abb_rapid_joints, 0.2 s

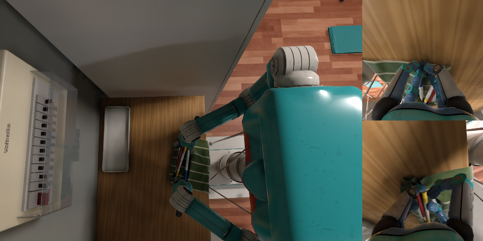R joints -2 1 -26 106 3 -99 -81, 305 -131 13, 6 9 -99, -30 95 7, 6, tips 0 0 123, 19 0 91, 0 20 91, -19 0 91. L joints 13 1 -34 92 14 -98 -107, 334 63 15, -3 -12 -99, 84 54 -9, 0, tips 0 6 124, 8 0 124, 0 -2 126, -19 0 119. Torso joints 560. Base. Camera 337 -31 1111, -1 -18 -98, -100 5 0
T_ROB_R: MoveAbsJ [-2.0,0.8,-26.2,106.0,3.1,-98.6,-81.0], vmax, fine, tool0;
T_ROB_R: g_MoveTo 6.1;
T_ROB_R: Set_thumb [0.0,0.0,123.2];
T_ROB_R: Set_index [19.3,0.0,90.8];
T_ROB_R: Set_middle [0.0,19.5,90.6];
T_ROB_R: Set_ring [-19.3,0.0,91.2];
T_ROB_L: MoveAbsJ [12.6,0.6,-34.0,92.3,14.0,-98.2,-107.0], vmax, fine, tool0;
T_ROB_L: g_MoveTo 0.0;
T_ROB_L: Set_thumb [0.0,6.4,124.2];
T_ROB_L: Set_index [7.8,0.0,124.1];
T_ROB_L: Set_middle [0.0,-1.6,126.0];
T_ROB_L: Set_ring [-19.5,0.0,119.4];
Set_torso [559.8];
Set_base [0.0,0.0,0.0];

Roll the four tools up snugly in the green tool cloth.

T_ROB_R: MoveAbsJ [-1.9,0.8,-26.2,105.6,3.1,-98.4,-81.0], vmax, fine, tool0;
T_ROB_R: g_MoveTo 10.8;
T_ROB_R: Set_thumb [0.0,-4.8,125.8];
T_ROB_R: Set_index [19.7,0.0,91.2];
T_ROB_R: Set_middle [0.0,19.6,90.6];
T_ROB_R: Set_ring [-19.4,0.0,91.2];
T_ROB_L: MoveAbsJ [12.5,0.6,-34.1,91.8,14.0,-97.8,-107.1], vmax, fine, tool0;
T_ROB_L: Set_thumb [0.0,-7.2,116.6];
T_ROB_L: Set_index [-11.3,0.0,113.0];
T_ROB_L: Set_middle [0.0,17.5,115.0];
T_ROB_L: Set_ring [-18.5,0.0,119.4];
Set_base [0.1,0.0,0.0];
